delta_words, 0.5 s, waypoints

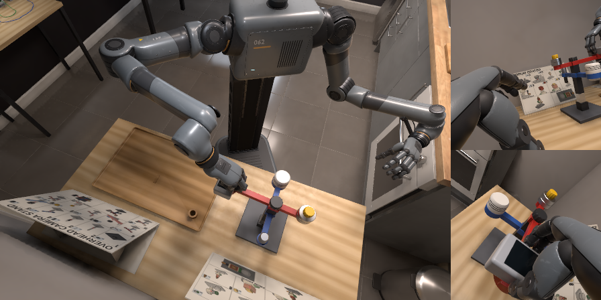R 15 679 291, -3 100 2, 91 4 -40, 50, tips 17 13 124, 26 79 125, 6 79 125, -14 43 56. L 588 768 400, -70 67 -26, 30 60 74, 96, tips 17 13 122, 29 -106 123, 6 -107 125, -18 -107 121. Base. Camera 976, 1 86 51, 100 -1 0

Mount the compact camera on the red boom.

R down 3 away 1 close 15t503530494i499485498m500485496r500500500 L right 0
